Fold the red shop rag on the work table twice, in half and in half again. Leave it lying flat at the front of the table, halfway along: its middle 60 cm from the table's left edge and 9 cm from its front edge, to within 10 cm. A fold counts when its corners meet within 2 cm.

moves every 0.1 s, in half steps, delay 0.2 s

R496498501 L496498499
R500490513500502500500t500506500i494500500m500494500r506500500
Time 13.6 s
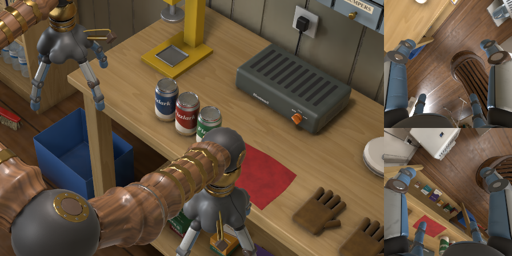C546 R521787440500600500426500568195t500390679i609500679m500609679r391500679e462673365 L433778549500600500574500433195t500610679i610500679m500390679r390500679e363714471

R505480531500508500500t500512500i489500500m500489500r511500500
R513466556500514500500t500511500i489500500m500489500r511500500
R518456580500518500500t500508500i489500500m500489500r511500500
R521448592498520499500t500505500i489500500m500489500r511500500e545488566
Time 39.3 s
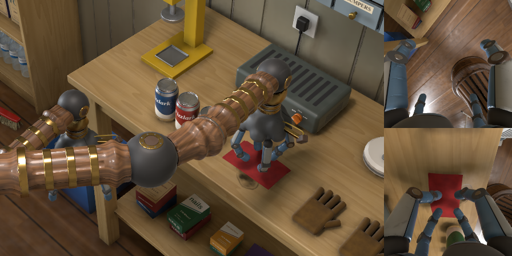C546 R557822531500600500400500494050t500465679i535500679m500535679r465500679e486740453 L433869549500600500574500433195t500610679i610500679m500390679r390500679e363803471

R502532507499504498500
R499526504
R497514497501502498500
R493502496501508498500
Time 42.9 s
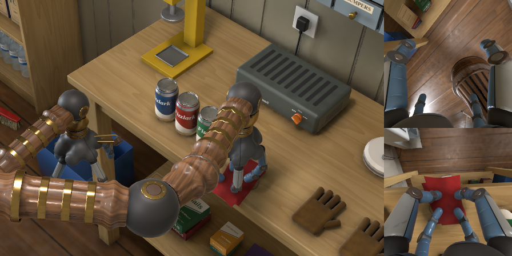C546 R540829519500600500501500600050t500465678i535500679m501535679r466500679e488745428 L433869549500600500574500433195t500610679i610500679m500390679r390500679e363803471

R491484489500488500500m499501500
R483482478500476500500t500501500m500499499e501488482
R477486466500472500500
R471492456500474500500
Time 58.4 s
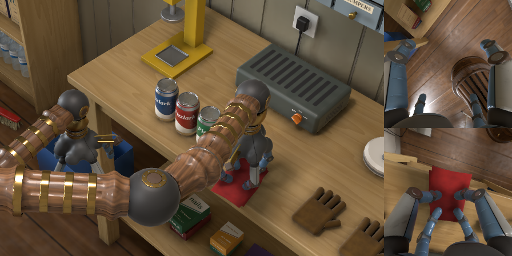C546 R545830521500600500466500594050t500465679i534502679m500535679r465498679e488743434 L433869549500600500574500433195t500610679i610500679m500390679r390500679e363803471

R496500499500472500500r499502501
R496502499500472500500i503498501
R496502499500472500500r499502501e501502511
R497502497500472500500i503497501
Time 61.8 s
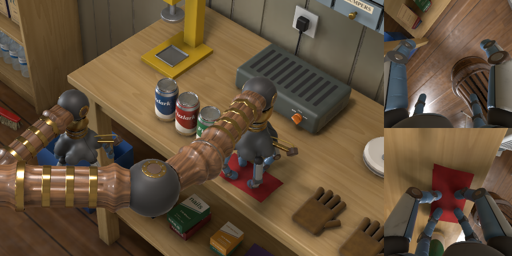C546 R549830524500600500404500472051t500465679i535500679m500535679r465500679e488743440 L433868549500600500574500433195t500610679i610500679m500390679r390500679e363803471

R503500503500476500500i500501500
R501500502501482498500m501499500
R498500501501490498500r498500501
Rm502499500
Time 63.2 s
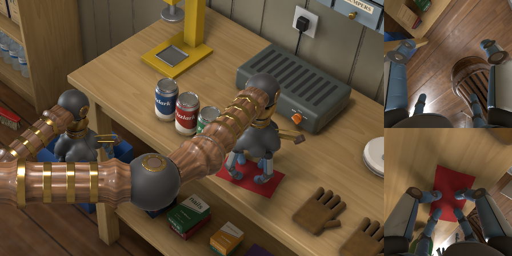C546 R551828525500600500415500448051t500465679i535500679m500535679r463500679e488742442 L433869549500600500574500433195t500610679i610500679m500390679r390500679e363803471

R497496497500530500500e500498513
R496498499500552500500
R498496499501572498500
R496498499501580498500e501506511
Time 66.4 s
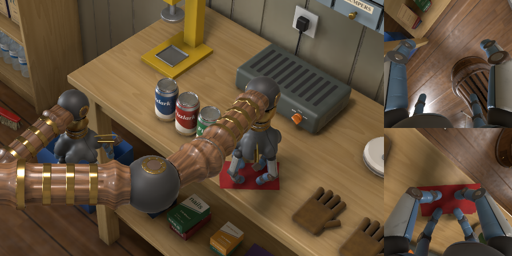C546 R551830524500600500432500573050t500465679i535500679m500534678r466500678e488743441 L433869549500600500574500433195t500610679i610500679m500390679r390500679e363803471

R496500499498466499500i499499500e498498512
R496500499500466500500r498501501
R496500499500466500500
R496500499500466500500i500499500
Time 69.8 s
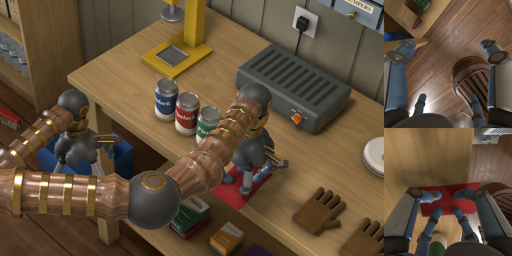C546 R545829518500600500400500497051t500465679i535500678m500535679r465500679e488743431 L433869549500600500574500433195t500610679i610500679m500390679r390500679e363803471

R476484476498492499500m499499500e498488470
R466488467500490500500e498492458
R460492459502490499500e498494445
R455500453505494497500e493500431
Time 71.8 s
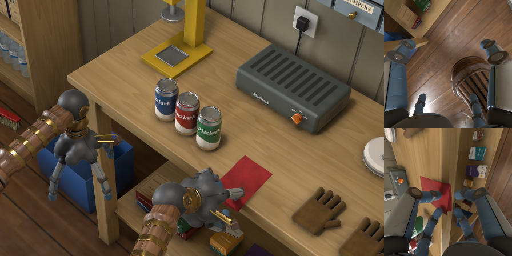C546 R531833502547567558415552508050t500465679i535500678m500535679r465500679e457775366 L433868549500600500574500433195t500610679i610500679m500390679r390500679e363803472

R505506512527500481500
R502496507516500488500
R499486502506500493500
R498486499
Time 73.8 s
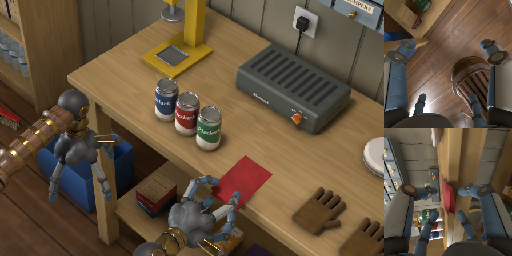C546 R531834502562518577437570535077t500451679i548500679m500549679r452500679e428805364 L433869549500600500574500433195t500610679i610500679m500390679r390500679e363803472

R499498502
R503498505
R505498510
R507498512498500501500
R505498510
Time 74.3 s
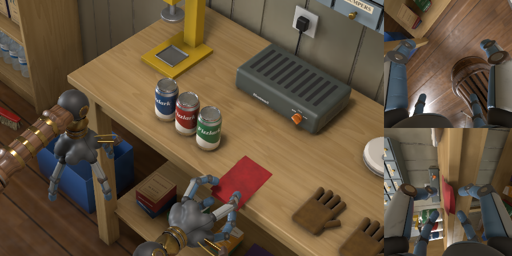C546 R532834503562518577437570535077t500451679i548500679m500549679r452500679e428805365 L433869549500600500574500433195t500610679i610500679m500390679r390500679e363803472

R503498505
hold
R498496499
hold
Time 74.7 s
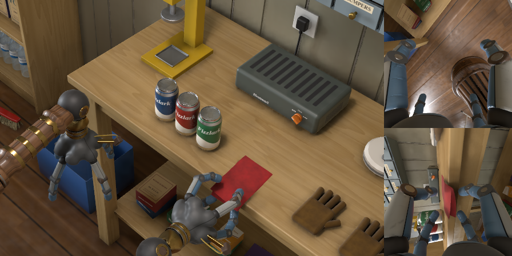C546 R533834505562519576437570534077t500451679i548500679m500549679r452500679e431804366 L433869549500600500574500433195t500610679i610500679m500390679r390500679e363803472

hold
Rt500503500i497500500m500497500r503500500
Rt500508500i491500500m500492500r508500500
Rt500512500i488500500m500488500r512500500
Rt500512500i487500500m500488500r512500500
R498496501t500512500i487500500m500488500r512500500
Rt500512500i487500500m500488500r512500500
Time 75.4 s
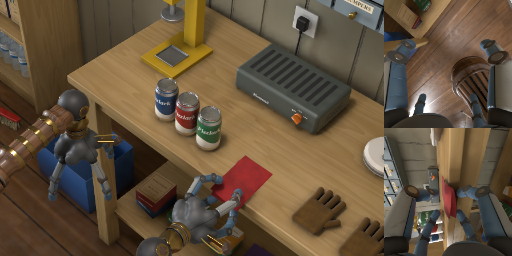C546 R533834505562519576437570534063t500459679i541500679m500542679r458500679e431804366 L433869549500600500574500433195t500610679i610500679m500390679r390500679e363803472

R498496499498500501500t500512500i487500500m500487500r513500500
Rt500512500i486500500m500487500r513500500
R498494499t500512500i488500499m500487499r513500499
Rt500506500m500493499r507500499
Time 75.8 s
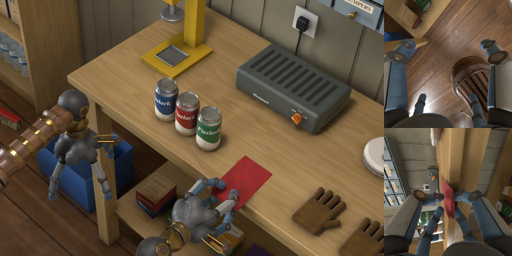C546 R534834505562520576436570533032t500475679i525500680m500527679r473500679e432803366 L433869549500600500574500433195t500610679i610500679m500390679r390500679e363803472

R496494499498500501500i497500498m500496499r504500499
Rt500502499i495500498m500497499r503500499
R498496501498500501500
R498496501497500503500
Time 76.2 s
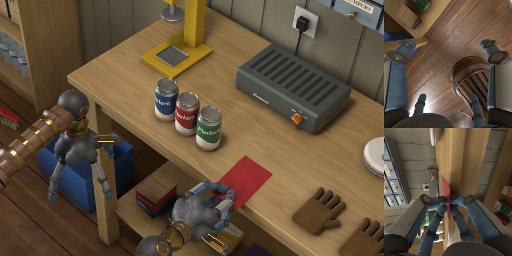C546 R534833505562521576436569533012t500485679i516500680m500516679r484500679e434801365 L433869549500600500574500433195t500610679i610500679m500390679r390500679e363803472

R498494501
R498496501498500501500t500502499
R496496499498500501500
R496496499498500501500m499498499
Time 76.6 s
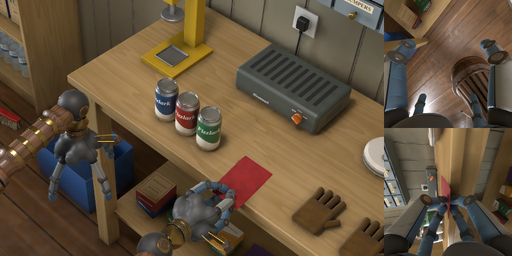C546 R534833505561524576435569531010t500485679i515501680m501515679r485500679e436799365 L433869549500600500574500433195t500610679i610500679m500390679r390500679e363803472

hold
R498498499499500502500
hold
hold
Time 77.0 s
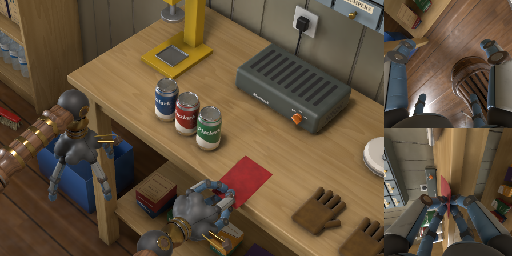C546 R533833505561525575434569530010t500485679i515501680m501515679r485500679e438797364 L433869549500600500574500433195t500610679i610500679m500390679r390500679e363803472

hold
R498494499493500504500
R498490501487500509500
R499488504481500515500
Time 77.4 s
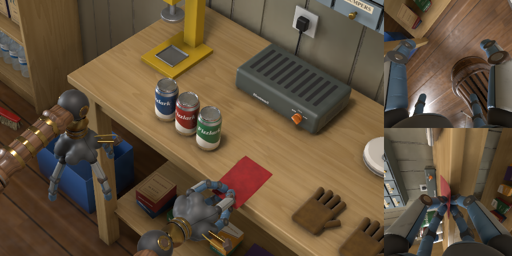C546 R533833505561526575433568530010t500485679i515501680m501515679r485500679e438796364 L433869549500600500574500433195t500610679i610500679m500390679r390500679e363803472

R499486504475500520500e593372505
R501482502472500523500e593364517
R501480504472500523500e587364530
R501480504470500522500e579366542
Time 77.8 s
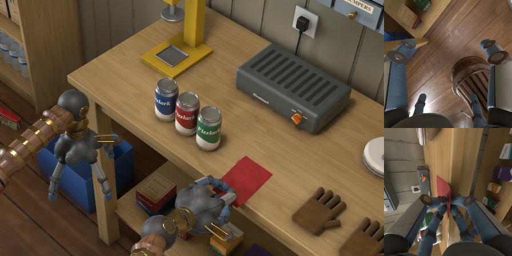C546 R534832505557542570427564521010t500485679i515501680m501515679r485500679e453776363 L433869549500600500574500433195t500610679i610500679m500390679r390500679e363803472

R500480506470498522500e571370555
R500482506470498522500
R502482507470500522500
R504480507470500522500
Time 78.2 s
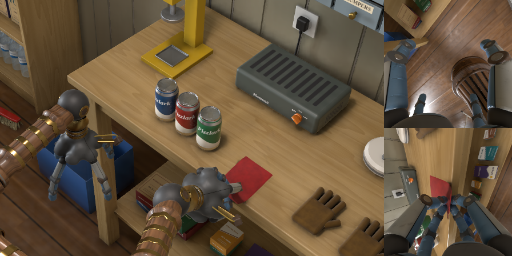C546 R534829506548565559416554509010t500486679i516502680m501515679r485500679e469749370 L433869549500600500574500433195t500610679i610500679m500390679r390500679e363803472

R507478511472500525500
R509476513472500525500
R510476515470500522500
R512478516470500522500
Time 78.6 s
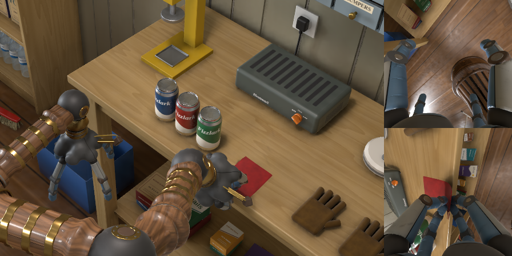C546 R535826507535583543408540499010t500486679i516502680m501515679r485500678e480718389 L433869549500600500574500433195t500610679i610500679m500390679r390500679e363803472

R512478516472500523500
R511480518472500523500
R511484518470500522500
R511484520470500522500e516520599
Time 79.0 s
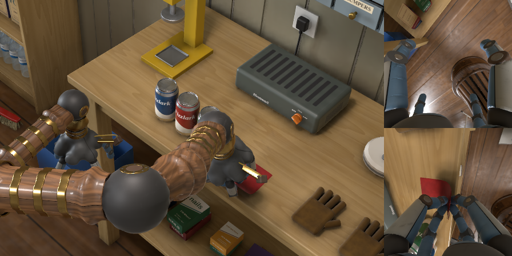C546 R538821510520595525403523492010t500486679i516502680m501515679r486500678e484708407 L433869549500600500574500433195t500610679i610500679m500390679r390500679e363803472

R513486519470500522500e512524606
R517486522470500522500e509536617
R518488524471502521500e501544621
R521496529476502516500e496552624
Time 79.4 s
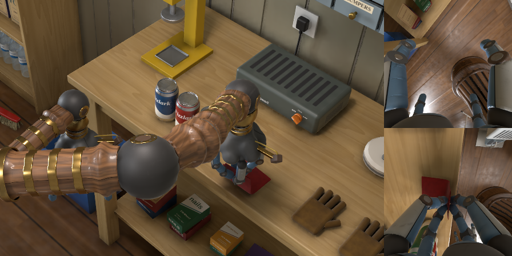C546 R540818513503600504401503489010t500486679i515502680m501515679r486500678e487711427 L433869549500600500574500433195t500610679i610500679m500390679r390500679e363803471

R524502532481500513500e488558626
R524508530485500510500
R522514530488500505500
R519520527
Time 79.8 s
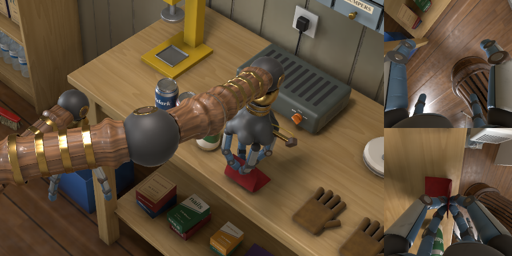C546 R545817520488598487401487490010t500486679i515502680m501515679r486500678e486720452 L433869549500600500574500433195t500610679i610500679m500390679r390500679e363803471

R518526524499500496500
R516530517504500493500
R509526511507500492500
R503518505506500493500
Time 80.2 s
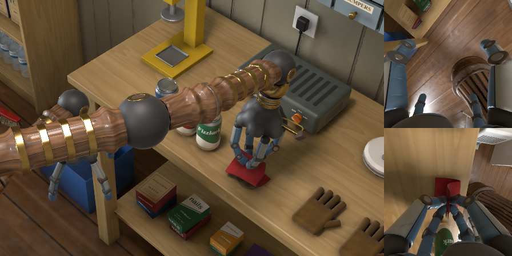C546 R550820527485597483402484491010t500486679i515502680m501515679r486500678e481731472 L433869549500600500574500433195t500610679i610500679m500390679r390500679e363803471

R500506500504500495500
R496500499
hold
hold
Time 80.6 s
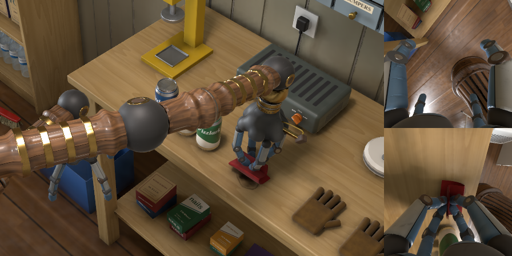C546 R552825529489599487401488490010t500486679i515502680m501515679r486500678e481734471 L433869549500600500574500433195t500610679i610500679m500390679r390500679e363803471

hold
hold
R495498496
hold
R495496496
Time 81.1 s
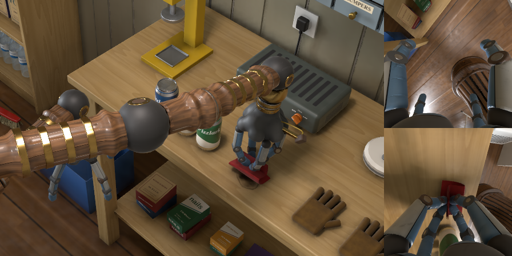C546 R552825529490599487401488490010t500486679i515502680m501515679r486500678e482733470 L433869549500600500574500433195t500610679i610500679m500390679r390500679e363803471

hold
hold
hold
R496498501502500499500t500499500i498498499m499500500r499500500
R497500503503500497500t500490500i508498499m499509500r490500500
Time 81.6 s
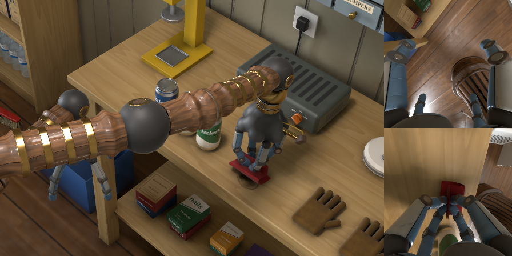C546 R552825528490599487401489490010t500486679i515502680m501515679r486500678e482733470 L433869549500600500574500433195t500610679i610500679m500390679r390500679e363803471

R499500504506500495500t500482500i517499499m499517500r482501500
R501500504508500494500t500482500i519500500m500518500r482501501
R503498505509500492500
R500496506509500492500t500496500
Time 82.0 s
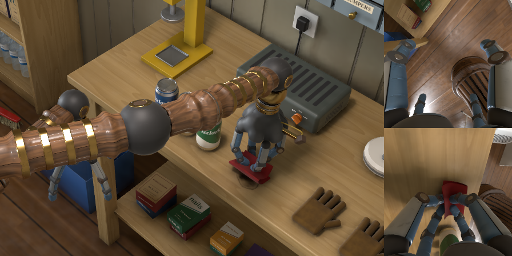C546 R553825529492599489401491490027t500476679i521500678m500522678r477500678e483732467 L433869549500600500574500433195t500610679i610500679m500390679r390500679e363803471

R502494507509500492500r498500500e504492487 Le505498506
R504490507511500493500
R502486507510500495500
R501482504508500494500
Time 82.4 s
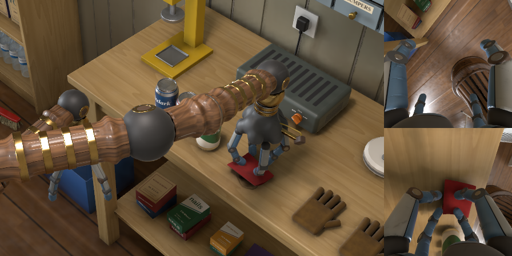C546 R554826531497600495401497490050t500465679i534500679m500534679r466500679e485729462 L433869549500600500574500433195t500610679i610500679m500390679r390500679e363803471

R496476501508500494500
R492470493506500495500
R485472487
R479476481e502478478
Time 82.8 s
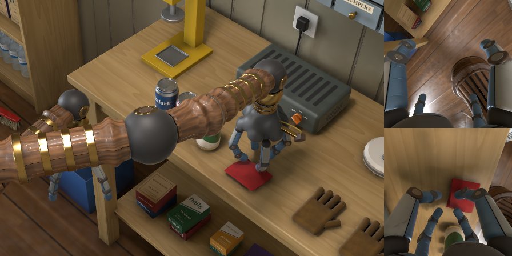C546 R555822532502600502401502489050t500465679i535500679m500535679r466500679e486725455 L433869549500600500574500433195t500610679i610500679m500390679r390500679e363803471

R476494482497500503500
R479506487494500507500
R485510495
hold
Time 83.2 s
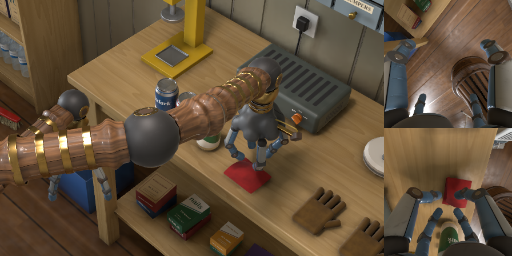C546 R552818529503600502401503489050t500465679i535500679m500535679r466500679e487719449 L433868549500600500574500433195t500610679i610500679m500390679r390500679e363803471

hold
hold
hold
hold
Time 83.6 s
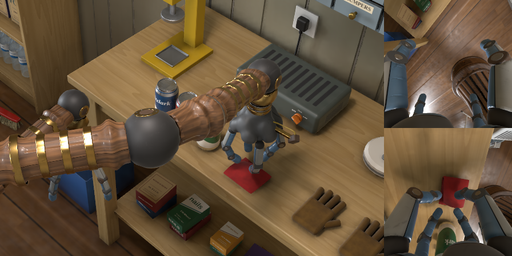C546 R550820528500600500401500489050t500465679i535500679m500535679r466500679e487720450 L433869549500600500574500433195t500610679i610500679m500390679r390500679e363803471

R497496503
hold
hold
R498498499
hold
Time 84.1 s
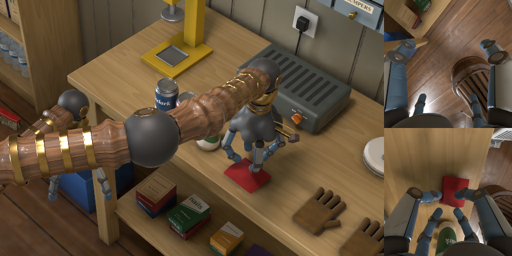C546 R550820529500600500401500489050t500465679i535500679m500535679r466500679e487720450 L433869549500600500574500433195t500610679i610500679m500390679r390500679e363803471

hold
R495496496503502497500
R492498493506504493500
R489498488509506490500
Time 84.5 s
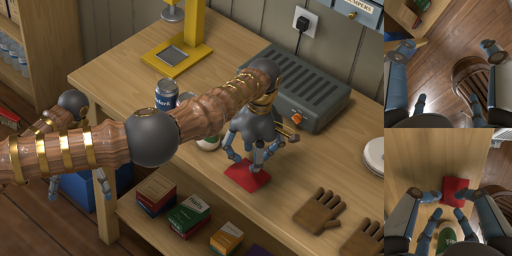C546 R551820529500600500401500490050t500465679i535500679m500535679r466500679e487720450 L433869549500600500574500433195t500610679i610500679m500390679r390500679e363803471

R487502488514510489500
R487506488516510488500
R488510490514508488500e500486458
R492516493512506489500
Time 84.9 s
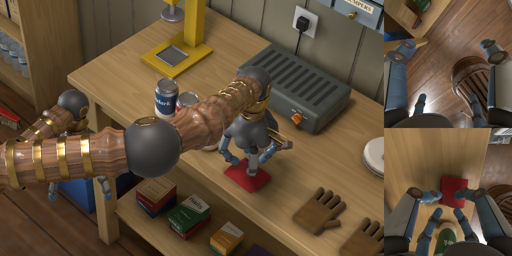C546 R549821527508599508400508496050t500465679i535500679m500535679r466500679e487716441 L433869549500600500574500433195t500610679i610500679m500390679r390500679e363803471

R494520498511502491500
R496520501508500494500
R498516499
R498512501
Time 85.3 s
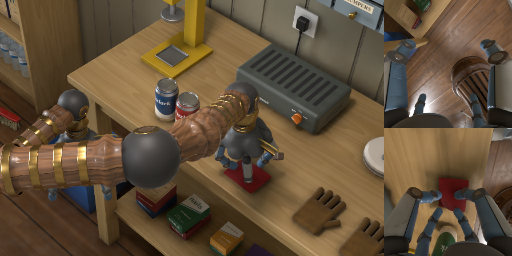C546 R548825526516597516401516500050t500465679i535500679m500535679r466500679e488714432 L433869549500600500574500433195t500610679i610500679m500390679r390500679e363803471

R498508501
R499504502498500501500
R501504502494500505500i502500501
R501506504491500510500
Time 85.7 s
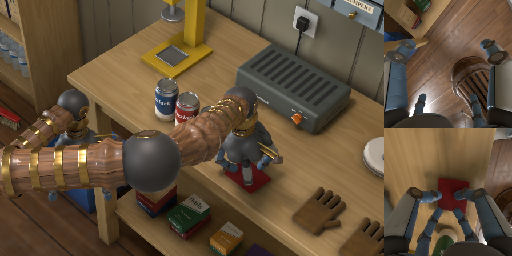C546 R549827526516597516401517501049t500465679i533500678m500534678r466500679e488716432 L433868549500600500574500433195t500610679i610500679m500390679r390500679e363803471

R501506504485500514500i503500502
R503508505485500516500m501501501e498532564
R501508504485500514500i504499502
R499506504488500511500i504499502
